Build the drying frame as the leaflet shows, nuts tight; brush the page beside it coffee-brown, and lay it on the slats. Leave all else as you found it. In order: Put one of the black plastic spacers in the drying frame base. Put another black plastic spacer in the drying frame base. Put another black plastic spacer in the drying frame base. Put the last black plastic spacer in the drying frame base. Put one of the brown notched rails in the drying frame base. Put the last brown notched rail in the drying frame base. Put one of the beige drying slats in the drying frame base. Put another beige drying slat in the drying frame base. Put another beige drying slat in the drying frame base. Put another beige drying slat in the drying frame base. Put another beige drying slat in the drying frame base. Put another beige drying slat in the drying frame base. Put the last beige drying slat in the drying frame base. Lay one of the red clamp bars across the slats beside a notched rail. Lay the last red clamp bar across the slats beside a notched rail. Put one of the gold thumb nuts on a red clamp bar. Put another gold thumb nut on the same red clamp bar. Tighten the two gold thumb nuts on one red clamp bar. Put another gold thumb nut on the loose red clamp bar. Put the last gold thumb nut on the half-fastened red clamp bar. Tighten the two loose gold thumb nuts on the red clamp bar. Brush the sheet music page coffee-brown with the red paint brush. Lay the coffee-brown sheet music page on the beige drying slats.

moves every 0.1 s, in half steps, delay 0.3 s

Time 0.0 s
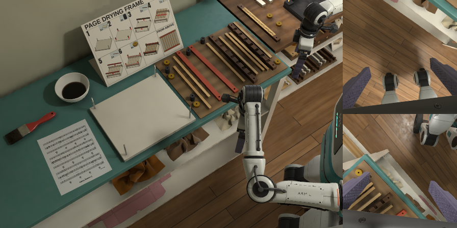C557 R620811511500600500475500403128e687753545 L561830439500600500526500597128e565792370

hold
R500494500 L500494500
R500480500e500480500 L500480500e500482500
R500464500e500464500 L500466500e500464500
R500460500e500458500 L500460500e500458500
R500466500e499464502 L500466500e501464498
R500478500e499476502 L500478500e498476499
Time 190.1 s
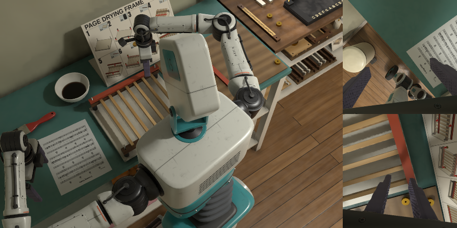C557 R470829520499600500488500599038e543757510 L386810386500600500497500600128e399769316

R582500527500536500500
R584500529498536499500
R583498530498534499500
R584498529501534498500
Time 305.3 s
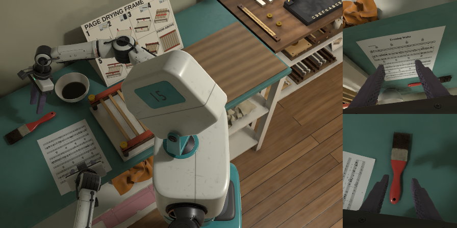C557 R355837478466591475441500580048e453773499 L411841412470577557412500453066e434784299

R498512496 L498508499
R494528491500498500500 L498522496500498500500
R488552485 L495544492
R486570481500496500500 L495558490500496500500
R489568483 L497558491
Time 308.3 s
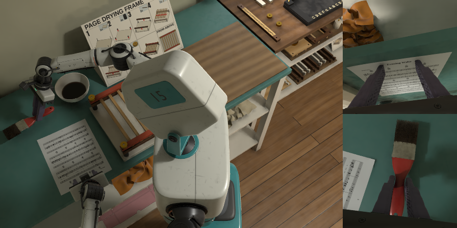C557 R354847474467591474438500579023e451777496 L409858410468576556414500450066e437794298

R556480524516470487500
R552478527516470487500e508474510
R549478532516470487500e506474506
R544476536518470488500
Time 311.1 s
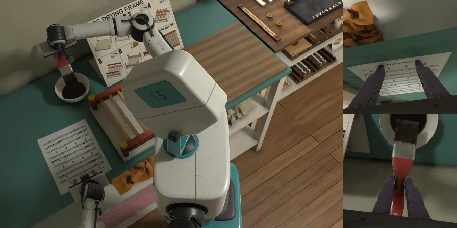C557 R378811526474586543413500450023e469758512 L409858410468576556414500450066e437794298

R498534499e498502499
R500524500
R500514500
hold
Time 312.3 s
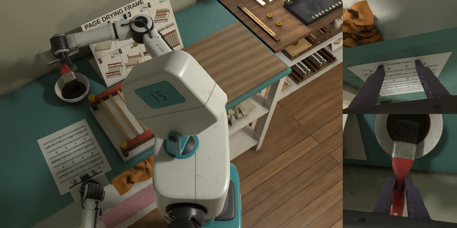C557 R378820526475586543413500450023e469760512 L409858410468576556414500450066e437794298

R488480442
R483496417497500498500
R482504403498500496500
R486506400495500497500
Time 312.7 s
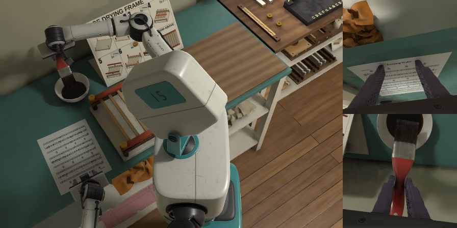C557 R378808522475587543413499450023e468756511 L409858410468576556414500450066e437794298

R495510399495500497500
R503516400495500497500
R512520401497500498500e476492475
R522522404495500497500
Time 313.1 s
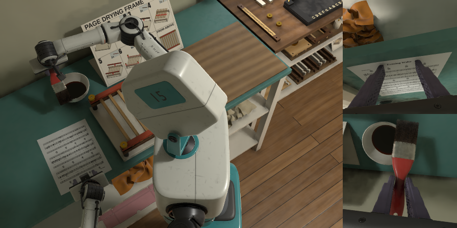C557 R375809500476588540413500450023e460754504 L409858410468576556414500450066e437794298

R528524406495500497500
R532528406495500497500
R534528408495500497500
R533528409495500497500
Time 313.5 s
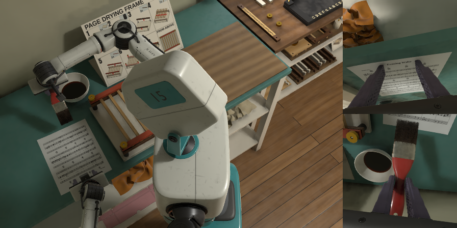C557 R379813479478590538413500450023e454753498 L409858410468576556414500450066e437794298

R532528406495500497500
R532526406495500497500
R534528408495500497500
R533530409
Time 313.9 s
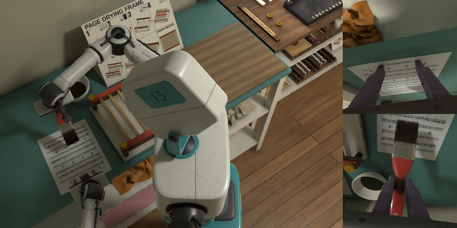C557 R386819459480591535413500450023e449755493 L409858410468576556414500450066e437794298

R532536414496500499500
R531540423494500498500
R524536444
R515526467
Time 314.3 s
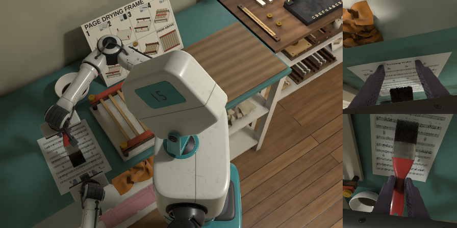C557 R394825439481592533413500450023e443757484 L409858410468576556414500450066e437794298

R507514486
R502506497
hold
hold
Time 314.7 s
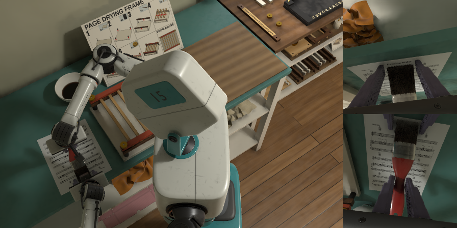C557 R399832428482593531413500450023e439760477 L409858410468576556414500450066e437794298

hold
hold
R499500502
hold
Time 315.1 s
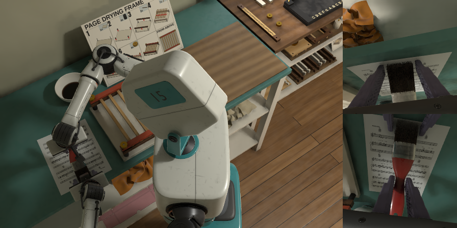C557 R399832428482593531413500450023e439761477 L409858410468576556414500450066e437794298

R499500502
hold
hold
hold
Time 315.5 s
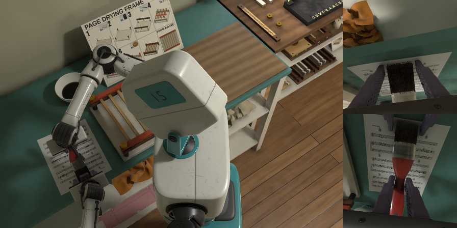C557 R399832428482593531413500450023e439761477 L409858410468576556414500450066e437794298

R497504501
R497508501
R497512501
R496510502
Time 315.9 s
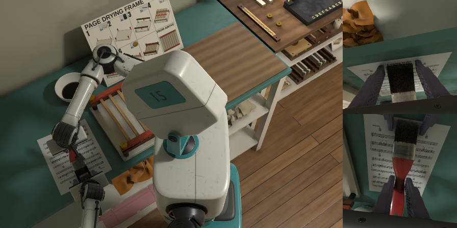C557 R399832428482593531413499450023e439761477 L409858410468576556414500450066e437794298

R494506506
R489502510
R480500513503500499500
R471498512504500501500
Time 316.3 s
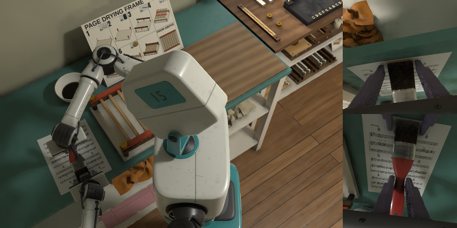C557 R398834429482593531413500450023e439762477 L409858410468576556414500450066e437794298

R466498511505500503500
R462498514504500505500
R461498520504500505500
R467498529505500503500 L501510498498500499500
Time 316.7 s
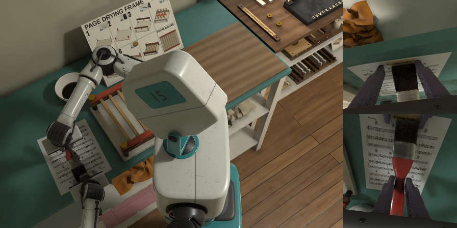C557 R394834431483593532414502450023e438762476 L409858410467576556414500450066e437794298

R469498540506500506500
R472498546506500506500
R471496552507500504500
R469496554508500503500
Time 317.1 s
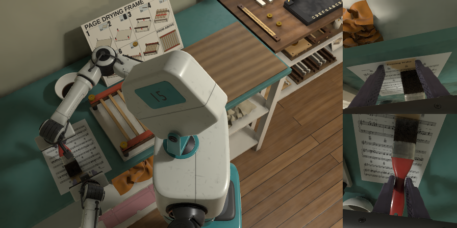C557 R386833436480592535413501450023e438762475 L409858410467576556413500450066e437794298

R469498554507500504500
R468498556507500504500
R468496556508500505500
R468496553508500505500
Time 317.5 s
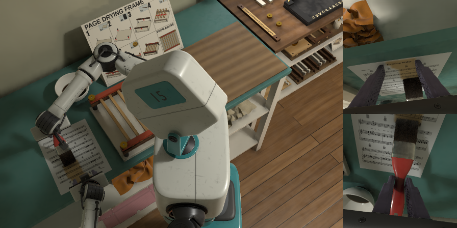C557 R380832447478590538413500450023e440761479 L409858410467576556413500450066e437794298

R469498554508500505500
R468498556507500504500
R468498556507500504500
R469498554509500504500
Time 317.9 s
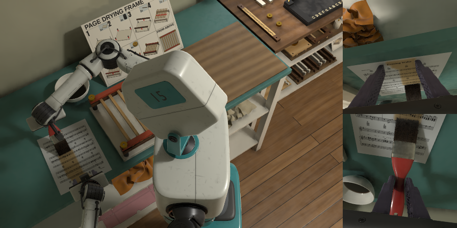C557 R373832458476587542414500450023e441761483 L409858410467576556413500450066e437794298

R469498551507500504500
R469498551507500504500
R475498546507500504500
R478498538507500504500
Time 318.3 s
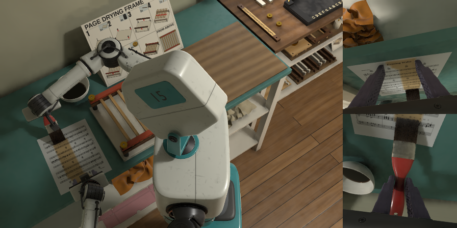C557 R367831470474585546413500450023e442761485 L409858410467576556413500450066e437794298

R485500526
R490502515
R495502508
R498500503
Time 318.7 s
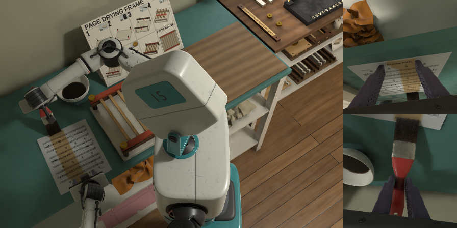C557 R361830479472583548413500450023e443762485 L409858410467576556413500450066e437794298

R497486501
R499472494
R505470474497500498500
R513482454493500496500
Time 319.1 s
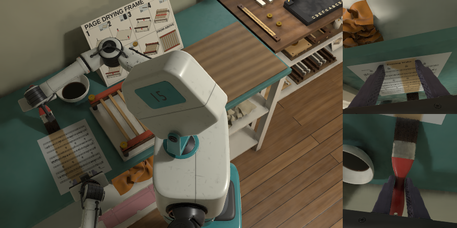C557 R361830480472582549413500450023e443762486 L409858410467576556413500450066e437794298

R520494429492500495500e490486479
R524502413492500495500
R526508405492500495500
R527510403490500493500
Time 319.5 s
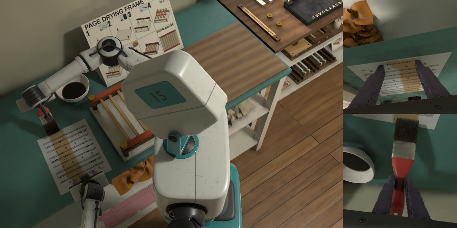C557 R363825473473584547413500450023e443759484 L409858410467576556413500450066e437794298

R527510403490500493500
R527510403490500493500
R526510405491500496500
R526510405491500496500
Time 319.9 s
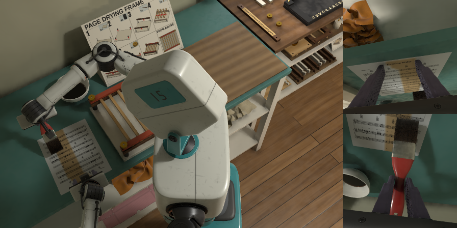C557 R369826453476588541414500450023e439758477 L409858410467576556413500450066e437794298

R528518409490500493500
R527526418490500493500
R520528439
R514524464497500498500
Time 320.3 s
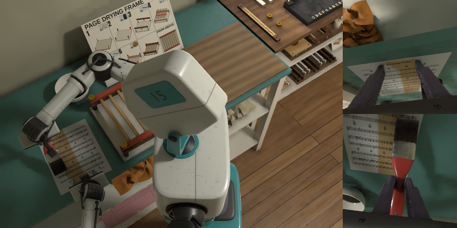C557 R375828432480591535414500450023e436759468 L409858410467576556413500450066e437794298

R507516486
hold
hold
R500500500
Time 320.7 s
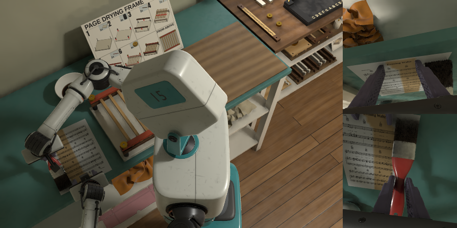C557 R380834421482593532413501450023e434762461 L409858410467576556413500450066e437794298

hold
R499504502
R499508504
R500510507
